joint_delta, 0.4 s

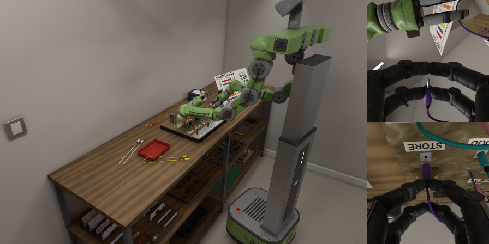R joints -24 -25 54 73 12 -76 -52, 558 -28 104, 62 11 -77, -15 99 2, 1, tips 18 -10 146, 18 8 146, -18 4 146, -18 -7 146. L joints 20 11 18 57 138 -125 -99, 546 108 218, 18 -98 8, 76 8 -64, 0, tips 18 7 129, 18 -4 129, -18 -10 129, -18 12 130. Torso joints 823. Base. Camera -598 1426 921, 64 -61 -47, -69 -72 0

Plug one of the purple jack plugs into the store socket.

R502513487485494518494499t500508496i500487494m500488494r500512494 Lt500494496i500510493m500510494r500490494 B500500500
